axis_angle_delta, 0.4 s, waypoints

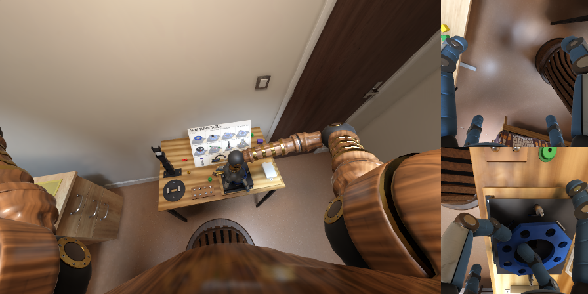R 433 -128 83, 0 0 -100, 74 -67 0, 22, tips 0 -21 162, 116 0 177, 0 21 162, -116 0 177. L 0 673 421, 0 -1 -100, 95 -32 1, 195, tips 0 110 179, 110 0 179, 0 -110 179, -110 0 179. Base. Camera 105 -7 988, 54 -7 -84, -13 -99 0

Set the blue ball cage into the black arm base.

right position: 0.1 0.1 -0.9; rotation: -0.61 -0.79 -0.10 5.6; gripper: 0.7; thumb: 0.0 0.7 -0.5; index: 0.0 0.0 0.0; middle: 0.0 -1.3 -1.0; ring: 0.0 0.0 0.0
base: 0.0 0.0 0.0
